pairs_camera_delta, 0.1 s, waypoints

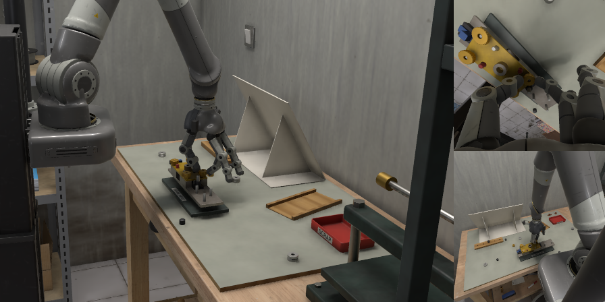R -67 45 1744, -3 95 32, 91 16 -38, 21, tips 0 -23 175, 30 100 175, 0 21 178, -30 95 176. Base. Camera 707, 3 -95 -32

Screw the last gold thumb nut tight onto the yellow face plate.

position x=+1 y=+0 z=+0 grip=+3 thumb thumb_x=+0 thumb_y=-2 thumb_z=+0 index index_x=+0 index_y=+0 index_z=+0 middle middle_x=+0 middle_y=+1 middle_z=+0 ring ring_x=+0 ring_y=+0 ring_z=+0 | base forward=+0 left=+0 turn_left=+0.0
